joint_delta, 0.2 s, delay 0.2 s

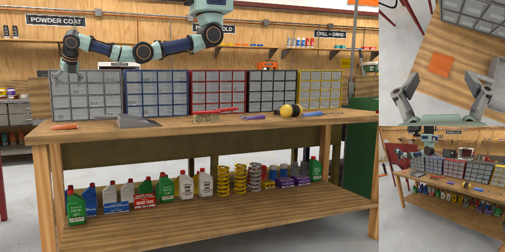R joints -1 69 37 -30 -94 65, 690 -105 1115, 19 -49 -85, -94 -35 0, 96. Torso joints 310. Base. Camera 579 1427 1132, -31 -94 -15, -95 31 -1

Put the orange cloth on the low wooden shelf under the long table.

R500506498500497498500 T458 B500500500
